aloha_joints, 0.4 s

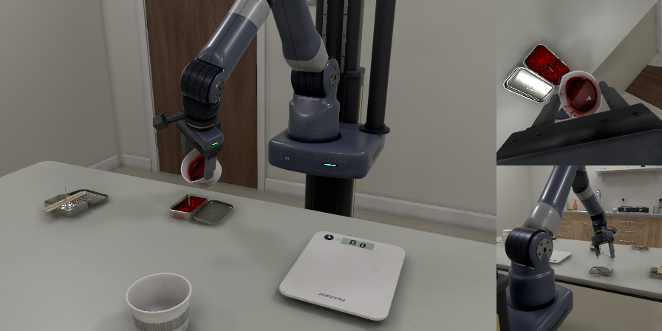R joints 9 44 83 -22 72 27, 460 -144 103, -34 -31 -89, -34 -84 43, 77. Torso joints 430. Camera 1274 379 453, -84 -41 -35, -43 90 -1
[0.154, 0.767, 1.451, -0.390, 1.262, 0.465, 0.70, 0.430]

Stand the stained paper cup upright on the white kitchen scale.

[0.156, 0.747, 1.479, -0.390, 1.223, 0.475, 0.67, 0.430]
